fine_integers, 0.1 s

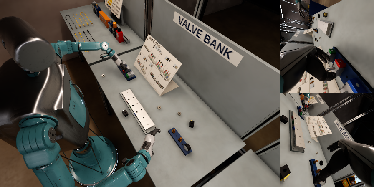R 480 -260 173, 50 18 -84, 45 78 44, 96, tips 15 -12 123, 21 106 124, 4 106 125. L 451 459 75, 56 15 -82, -26 97 0, 45, tips 15 -17 125, 24 -77 125, 7 -77 125. Base. Camera 328 -525 977, 16 59 -79, 97 -26 0
47966,-26029,17286,7919,25327,4690,9600,1508,-1204,12307,2121,10566,12424,405,10634,12532,45067,45894,7546,-3301,25101,1008,4480,1533,-1701,12457,2371,-7678,12543,660,-7684,12518,0,0,0

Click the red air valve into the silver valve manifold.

47965,-26022,17252,7920,25329,4690,9600,1500,-1198,12309,2123,10560,12426,403,10630,12534,45188,45967,7245,-3311,25108,1025,4467,1535,-1666,12375,2373,-7638,12541,664,-7698,12522,-3,-10,0
